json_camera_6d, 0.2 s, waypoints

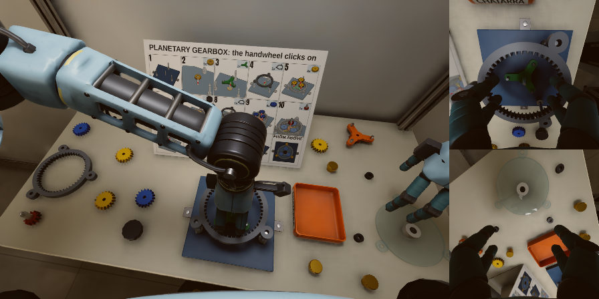R 367 81 434, 0 56 83, -61 66 -45, 92, tips 19 -54 131, 19 55 131, -19 55 131, -19 -54 131. L 19 121 462, 1 56 83, -15 82 -55, 77, tips 18 47 131, 19 -46 131, -19 -46 132, -19 48 131. Base. Head -1 56. Camera 540, 0 -56 -83
{"right": {"position": [0.367, 0.081, 0.434], "rotation": [0.794, 0.502, -0.342, -0.608, 0.656, -0.447], "gripper": 0.092, "thumb": [0.019, -0.054, 0.131], "index": [0.019, 0.055, 0.131], "middle": [-0.019, 0.055, 0.131], "ring": [-0.019, -0.054, 0.131]}, "left": {"position": [0.019, 0.121, 0.462], "rotation": [0.988, 0.120, -0.092, -0.151, 0.819, -0.554], "gripper": 0.077, "thumb": [0.018, 0.047, 0.131], "index": [0.019, -0.046, 0.131], "middle": [-0.019, -0.046, 0.132], "ring": [-0.019, 0.048, 0.131]}, "base": [0.000, 0.000, 0.000], "head": [-0.022, 0.970]}

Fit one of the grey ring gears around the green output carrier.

{"right": {"position": [0.367, 0.081, 0.434], "rotation": [0.794, 0.502, -0.342, -0.608, 0.656, -0.447], "gripper": 0.092, "thumb": [0.019, -0.054, 0.131], "index": [0.019, 0.055, 0.131], "middle": [-0.019, 0.055, 0.131], "ring": [-0.019, -0.054, 0.131]}, "left": {"position": [0.019, 0.125, 0.468], "rotation": [0.988, 0.120, -0.092, -0.151, 0.819, -0.554], "gripper": 0.112, "thumb": [0.019, 0.063, 0.128], "index": [0.019, -0.066, 0.127], "middle": [-0.019, -0.065, 0.128], "ring": [-0.019, 0.064, 0.128]}, "base": [0.000, 0.000, 0.000], "head": [-0.022, 0.969]}
